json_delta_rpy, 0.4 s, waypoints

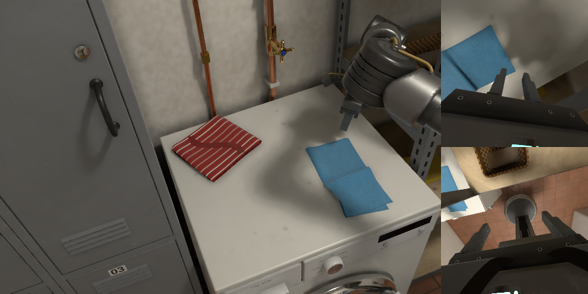R 386 13 370, 0 0 -100, 0 -100 0, 110. L 610 343 73, 13 11 -98, 70 -71 1, 34. Camera -150 863 918, 69 -14 -71, -32 -94 -13

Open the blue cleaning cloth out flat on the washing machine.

{"right": {"position": {"x": -0.1, "y": 0.1, "z": 0.1}}, "left": {"position": {"x": -0.7, "y": 6.1, "z": -57.5}, "rotation": {"roll": 0.1, "pitch": 0.2, "yaw": -4.9}}}
